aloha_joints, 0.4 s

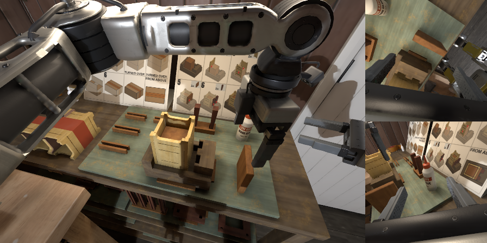R joints 13 40 4 101 108 -70 121, 474 -223 145, 41 89 -20, 91 -42 0, 75. L joints 102 4 -87 90 102 -94 13, 376 -61 177, -1 0 -100, -96 -28 1, 110. Torso joints 430. Base. Head 14 42. Camera 121 20 430, 72 18 -67, 24 -97 0
[1.775, 0.073, -1.525, 1.577, 1.781, -1.632, 0.227, 1.00, 0.221, 0.694, 0.075, 1.761, 1.882, -1.215, 2.111, 0.68, 0.430, 0.000, 0.000, 0.000, 0.244, 0.732]

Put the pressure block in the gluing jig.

[1.732, -0.004, -1.569, 1.525, 1.730, -1.586, -0.011, 1.00, 0.224, 0.696, 0.075, 1.764, 1.882, -1.215, 2.116, 0.68, 0.428, 0.000, 0.000, 0.000, 0.244, 0.732]
